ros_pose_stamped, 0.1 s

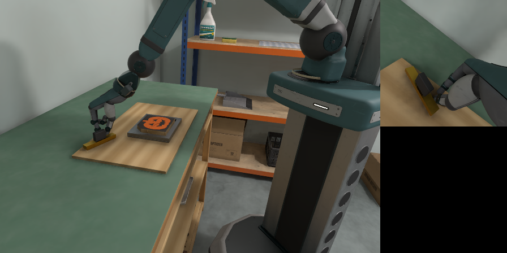R 610 -265 25, 9 13 -99, 77 -64 -2, 0, tips 15 38 124, 16 56 126, 6 44 74. Base. Camera 741 448 378, -47 -77 -42, -86 50 5
pose: {position: {x: 0.6104, y: -0.2649, z: 0.0251}, orientation: {x: -0.903, y: -0.421, z: -0.068, w: 0.041}}
gripper: {position: 0.0000}
thumb: {thumb_x: 0.0154, thumb_y: 0.0382, thumb_z: 0.1244}
index: {index_x: 0.0164, index_y: 0.0560, index_z: 0.1255}
middle: {middle_x: 0.0063, middle_y: 0.0437, middle_z: 0.0740}
base: {forward: 0.0000, left: 0.0000, turn_left: 0.000}

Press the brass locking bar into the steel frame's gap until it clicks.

pose: {position: {x: 0.6008, y: -0.2469, z: 0.0250}, orientation: {x: -0.900, y: -0.429, z: -0.068, w: 0.042}}
gripper: {position: 0.0001}
thumb: {thumb_x: 0.0155, thumb_y: 0.0368, thumb_z: 0.1247}
index: {index_x: 0.0164, index_y: 0.0562, index_z: 0.1256}
middle: {middle_x: 0.0060, middle_y: 0.0437, middle_z: 0.0746}
base: {forward: 0.0002, left: 0.0000, turn_left: 0.000}
